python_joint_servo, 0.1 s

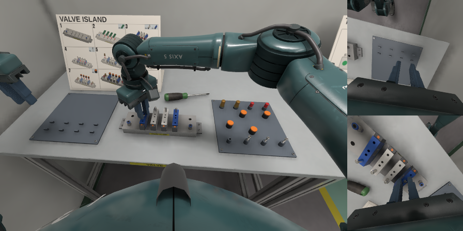R joints 95 -5 -98 72 -82 83 -156, 446 102 65, -1 1 -100, -79 62 1, 15. L joints 104 76 -91 102 -84 101 -158, 415 410 155, 0 0 -100, 7 100 0, 24. Torso joints 359. Base. Head 0 48. Camera 108 0 429, 67 0 -74, 0 -100 0
right.servo_j([1.663, -0.081, -1.710, 1.261, -1.429, 1.457, -2.718])
right.gripper.move(0.015)
left.servo_j([1.817, 1.322, -1.590, 1.776, -1.464, 1.769, -2.750])
left.gripper.move(0.024)
torso.move(0.359)
base.move(0.000, 0.000, 0.000)
head.move(0.000, 0.838)

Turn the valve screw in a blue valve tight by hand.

right.servo_j([1.661, -0.082, -1.708, 1.258, -1.430, 1.460, -2.759])
